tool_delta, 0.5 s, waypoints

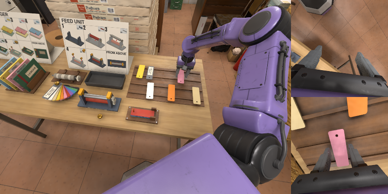R 229 586 565, 0 100 0, -99 0 16, 49. L -516 364 26, 0 100 0, -89 0 -45, 94. Base. Head -27 56. Camera 617, 0 83 56, 100 0 0

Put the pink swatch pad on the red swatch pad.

R500500511500500500500 L500500500 B500500500
